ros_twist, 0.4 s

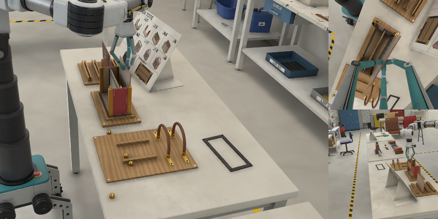R 461 -268 180, 2 -1 -100, 99 -14 2, 0, tips 0 -7 198, 4 4 198, -3 4 199. Base. Camera -89 -1647 909, 41 75 -53, 90 -43 8

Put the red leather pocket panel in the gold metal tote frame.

twist: {linear: {x: 0.000, y: 0.002, z: -0.053}, angular: {x: 0.01, y: -0.02, z: 0.00}}
gripper: {position: 0.053}
thumb: {thumb_x: 0.000, thumb_y: 0.000, thumb_z: 0.000}
index: {index_x: 0.000, index_y: 0.000, index_z: 0.000}
middle: {middle_x: 0.000, middle_y: 0.000, middle_z: 0.000}
cmd_vel: {linear: {x: 0.000, y: 0.000}, angular: {z: 0.000}}
